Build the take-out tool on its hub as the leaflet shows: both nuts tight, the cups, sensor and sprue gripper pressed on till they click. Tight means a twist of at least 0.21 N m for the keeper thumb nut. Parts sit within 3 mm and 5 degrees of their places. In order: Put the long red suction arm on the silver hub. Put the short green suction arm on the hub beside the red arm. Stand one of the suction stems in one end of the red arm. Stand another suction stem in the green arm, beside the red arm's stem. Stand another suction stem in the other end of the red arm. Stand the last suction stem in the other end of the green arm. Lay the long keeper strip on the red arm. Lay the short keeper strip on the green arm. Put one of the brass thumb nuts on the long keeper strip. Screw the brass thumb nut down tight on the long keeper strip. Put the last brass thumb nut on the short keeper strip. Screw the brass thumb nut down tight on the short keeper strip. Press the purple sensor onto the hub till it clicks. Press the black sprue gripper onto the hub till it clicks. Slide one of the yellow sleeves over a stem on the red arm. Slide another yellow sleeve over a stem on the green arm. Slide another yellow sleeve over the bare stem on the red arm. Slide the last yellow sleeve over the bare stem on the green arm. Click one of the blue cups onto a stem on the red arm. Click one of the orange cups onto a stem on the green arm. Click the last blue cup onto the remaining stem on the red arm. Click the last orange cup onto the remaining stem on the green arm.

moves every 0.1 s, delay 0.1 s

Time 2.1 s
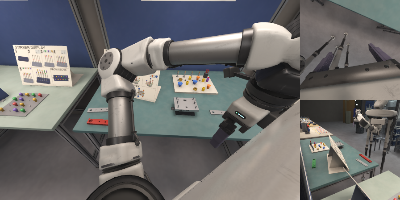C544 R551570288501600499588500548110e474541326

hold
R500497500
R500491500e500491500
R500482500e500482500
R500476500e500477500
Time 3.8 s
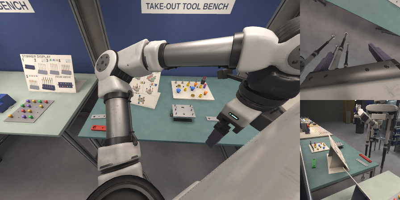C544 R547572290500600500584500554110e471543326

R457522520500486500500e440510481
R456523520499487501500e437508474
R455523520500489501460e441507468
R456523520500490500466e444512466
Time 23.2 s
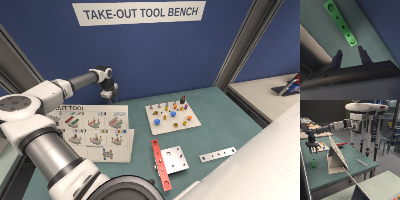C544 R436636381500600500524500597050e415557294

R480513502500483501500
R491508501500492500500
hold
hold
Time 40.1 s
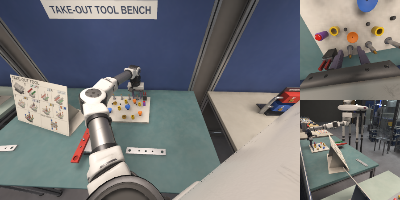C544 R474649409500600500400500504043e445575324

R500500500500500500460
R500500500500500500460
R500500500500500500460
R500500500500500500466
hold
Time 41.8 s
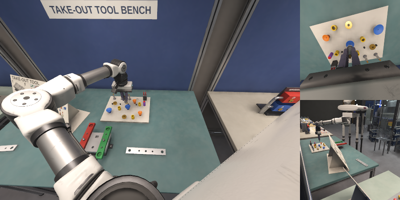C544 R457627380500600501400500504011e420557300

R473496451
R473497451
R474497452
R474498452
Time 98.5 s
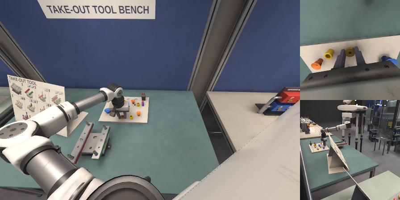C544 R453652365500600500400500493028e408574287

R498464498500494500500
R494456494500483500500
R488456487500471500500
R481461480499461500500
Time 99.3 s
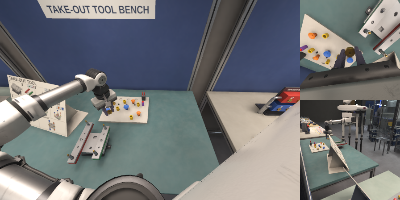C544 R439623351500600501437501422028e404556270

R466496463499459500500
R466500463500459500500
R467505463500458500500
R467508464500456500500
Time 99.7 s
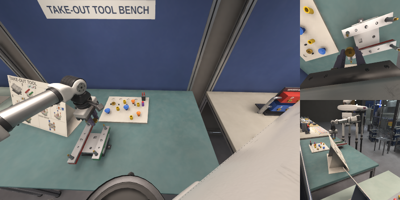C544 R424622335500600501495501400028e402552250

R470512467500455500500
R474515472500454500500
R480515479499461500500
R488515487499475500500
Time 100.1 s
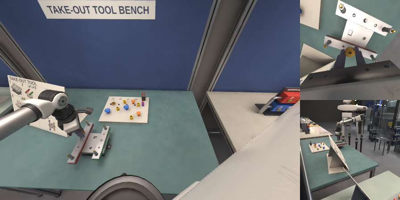C544 R412628322500600500559500419028e403550234

R494511494500487500500e499506495
R498505498
hold
hold
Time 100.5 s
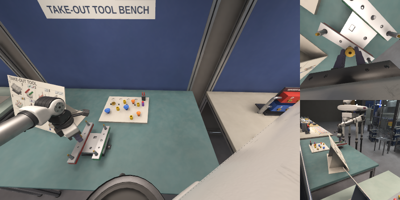C544 R409632319500600500572500431028e403551231

hold
R500502501
R501505501
R501507501
R500506501
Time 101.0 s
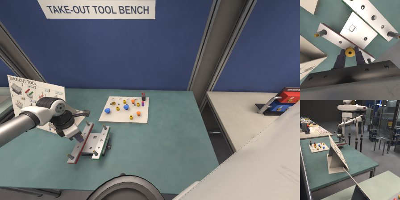C544 R409633319500600500572500430028e403552231

R500505500
hold
R500501500
hold
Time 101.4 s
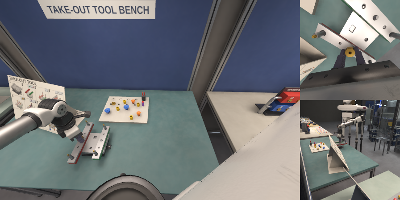C544 R409635320500600500572500430028e402553232

hold
R500501500500522500500
R500501500500544500500
R500501500500553500500
R500500501500554500500
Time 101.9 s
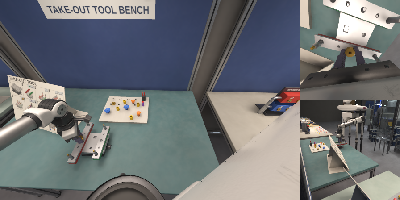C544 R409635319500600500537500407028e402554232

R500500501500554500500
R500500501500553500500
R500500501500553500500
R500500501500554500500
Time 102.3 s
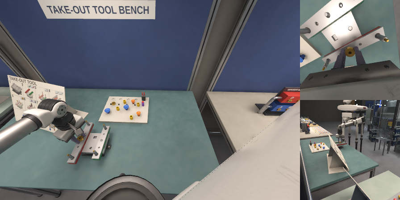C544 R409635319499600500459500409028e401558231

R500500501500554500500e498511499
R500500501500554500500
R500500501500554500500
R500500501500554500500
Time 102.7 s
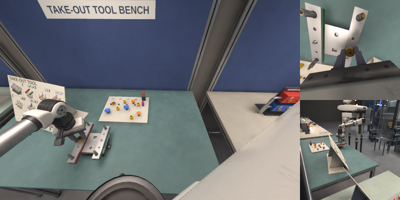C544 R409635319500600500406500466028e401562230

R500500501500553500500
R500500501500553500500
R500500501500554500500
R501500501500554500500
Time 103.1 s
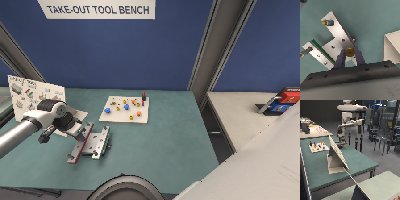C544 R409635319500600501410500544028e400564229

R501500501500554500500
R501500501500554500500
R501500501500553500500
R501500501500553500500
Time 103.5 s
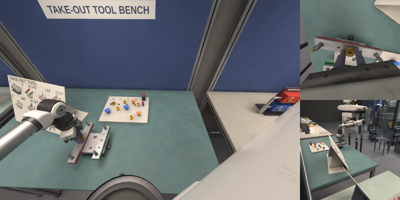C544 R409635319500600500470500595028e400566229

R501500501500554500500
R501500501500554500500e499508501
R501500501500554500500
R501500501500554500500
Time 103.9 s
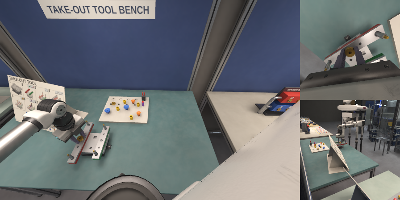C544 R409635319501600500548500588028e400569229

R501500501500554500500
R501500501500550500500
R501500501500531500500
R501500501500511500500
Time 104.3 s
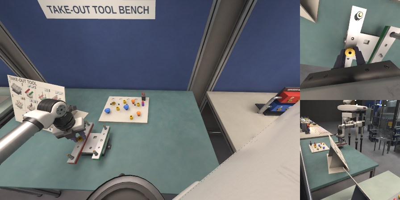C544 R409635319500600500595500533028e399570229

hold
hold
R500500500500500500510
R500500500500500500508
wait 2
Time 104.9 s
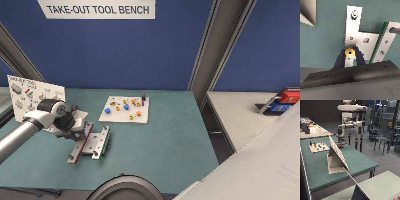C544 R409635319500600500596500528031e399571229

hold
hold
R500500500500488500500
R500500500500467500500
R500500500500452500500
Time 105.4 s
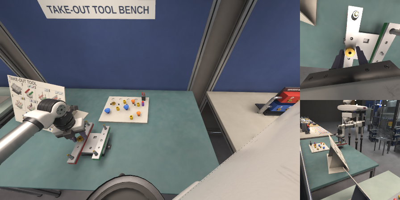C544 R409635319500600500594500535036e399570229

R500500500500448500500
R500500500500448500500e500499499
R500500500500447500500
R500500500500447500500
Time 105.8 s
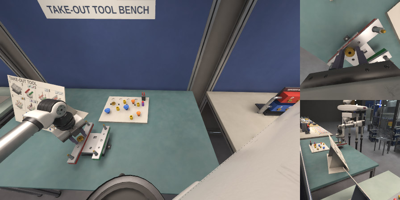C544 R409635319500600500545500589036e399569229

R500500500500447500500
R500500500500447500500
R500500500500447500500
R500500500500448500500
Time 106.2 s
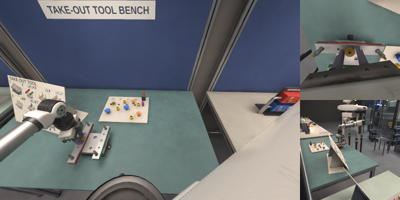C544 R409636319500600500467500594036e400567229

R500500500500448500500
R500500500500447500500
R500500500500447500500e501496501
R500500500500447500500
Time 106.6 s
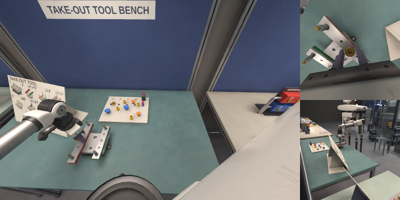C544 R409636319500600500410500543036e400565229

R500500500500447500500
R500500500500448500500
R500500500500448500500e500497500
R500500500500447501500
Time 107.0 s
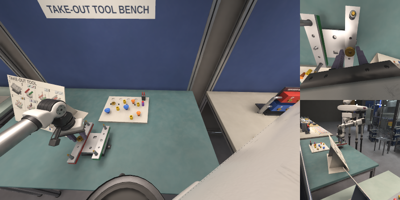C544 R409635319500600500406500466036e400561230

R500500500500447501500
R500500500500447500500
R500500500500447500500
R500500500500447500500
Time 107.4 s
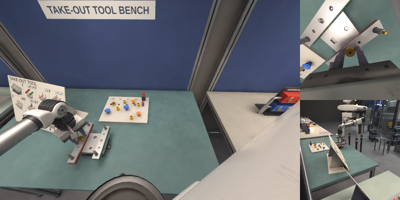C544 R409636319500600500459500409036e401559230

R500500500500448500500
R500500500500448500500
R500500500500447500500
R500500499500459500500
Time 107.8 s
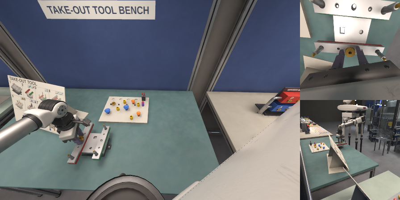C544 R409636320500600500536500407036e402555231

R500500500500480500500
R500500500
hold
hold
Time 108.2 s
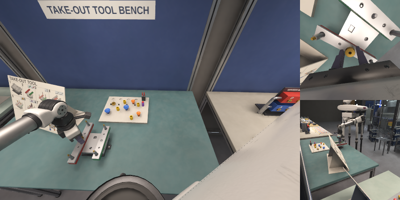C544 R409636319500600500568500427036e402553232

R500500500500500500464
hold
hold
hold
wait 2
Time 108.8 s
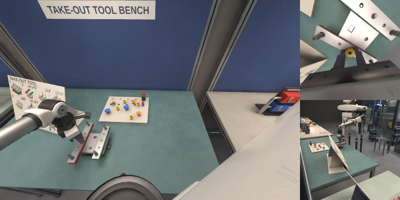C544 R409636319500600500568500427029e402553232

R500500500500512500500e499506498
R500500500500533500500
R500500500500548500500
R500500500500553500500
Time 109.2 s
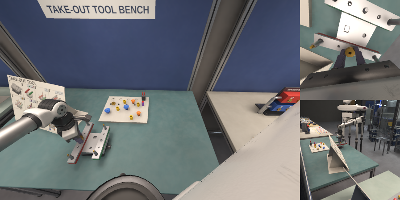C544 R409635319500600500541500409029e402555231

R500500500500553500500
R500500500500553500500
R500500500500553500500
R500500500500553500500
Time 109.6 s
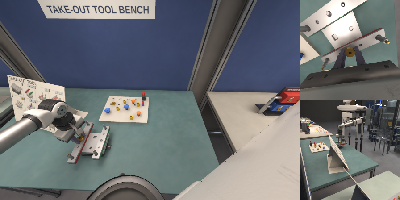C544 R409635319500600500463500407029e401558230

R500500500500553500500
R500500501500553500500
R500500501500553500500
R500499501500553500500
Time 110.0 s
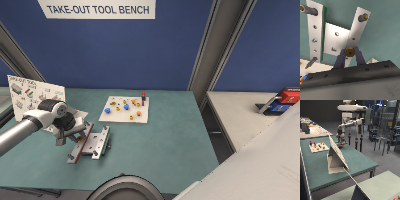C544 R409635319500600500408500461029e401561230

R500499501500552500500e498511498
R500499501500552500500
R500499501500553500500
R500499501500553500500
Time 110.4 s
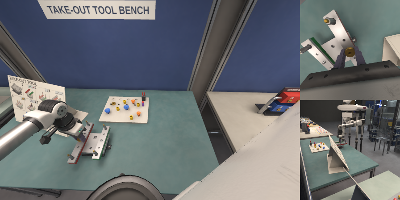C544 R409636319500600500408500538029e400565229

R500499501500553500500
R500499501500553500500
R501499501500553500500
R501499501500553500500
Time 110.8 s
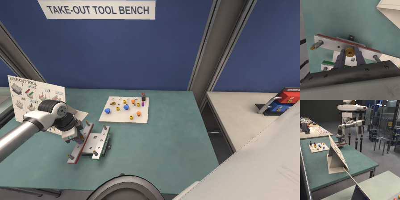C544 R409636319500600500463500593029e400567229

R501499501500553500500
R501499500500553500500
R500499500499553500500
R500499500499553500500
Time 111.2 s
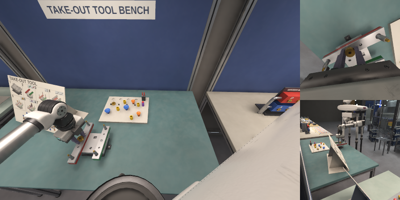C544 R409636319500600500540500591029e400569229

R500499500500553500500
R500499500500553500500e500505500
R500499500500541500500
R500499500500520500500
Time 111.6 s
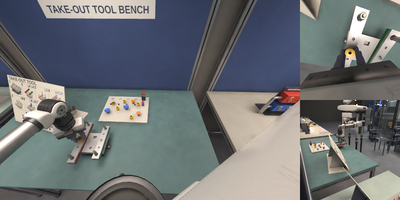C544 R409635319500600500593500537029e399569229

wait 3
R500499500
hold
R501498500
hold
hold
R500498500500500500510
R500498500500500500508
hold
hold
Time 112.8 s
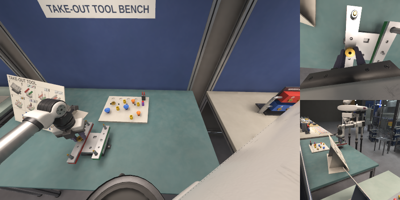C544 R409635319500600500596500528029e399570229

hold
hold
R500501500500488500500
R500501500500467500500
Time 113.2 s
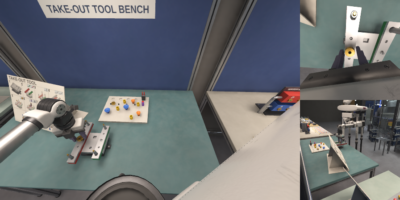C544 R409634319500600500596500528037e399570229

R501500500500452500500
R501500500500448500500
R500500500500448500500e500498501
R500500500500447500500
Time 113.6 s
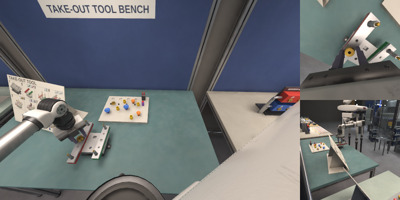C544 R410635320500600500562500578037e400568229

R500500500500447500500
R500500499500447500500
R500500500500447500500
R500500500500448500500e500498499
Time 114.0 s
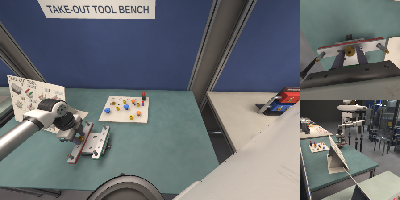C544 R410635319500600500487500599037e400567229

R500500500501448500500
R499500500501447500500
R499500500500447500500
R500500500500447500500
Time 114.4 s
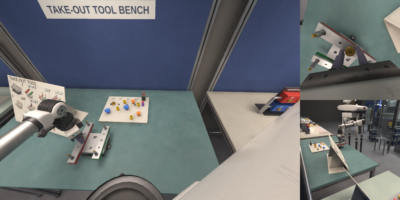C544 R409635319500600501420500561037e400566229

R501500500500447500500
R500500500500448500500
R500500500500448500500
R500500500500447500500e501495500
